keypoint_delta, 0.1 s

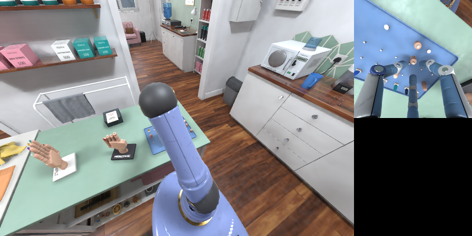R -79 662 474, 0 100 -1, -91 0 -42, 31, tips 0 -24 146, 20 12 147, -21 12 147. Base. Camera 731, 0 72 69, 100 0 0

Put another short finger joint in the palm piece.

R500502500503500502495501499t500500500i500501500m500501500 B500500500
